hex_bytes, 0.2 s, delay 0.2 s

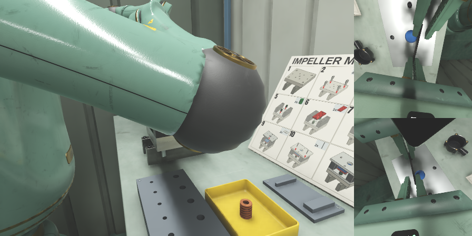R -48 94 592, -2 74 67, 100 -1 4, 15. L -48 87 665, -1 100 0, -100 -1 -4, 4. Base. Camera 287, -2 27 96, 100 7 0

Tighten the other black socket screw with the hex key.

7FF7E2800800800800E377FF8008007FC81582DFFF800800800
